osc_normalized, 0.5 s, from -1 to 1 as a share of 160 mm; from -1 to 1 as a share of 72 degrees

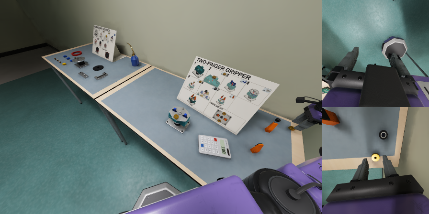R 241 -827 848, -1 1 -100, 69 -72 -1, 42. L 399 481 1074, 0 0 -100, 0 -100 0, 94. Base. Head -15 48. Camera 126 -20 1348, 65 -17 -74, -26 -97 0

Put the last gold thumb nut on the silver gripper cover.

[0.000, 0.001, -0.107, -0.006, 0.002, 0.001, 0.17, 0.000, 0.000, 0.000, 0.000, 0.000, 0.000, -1.00, 0.000, 0.000, 0.000, 0.000, 0.000]
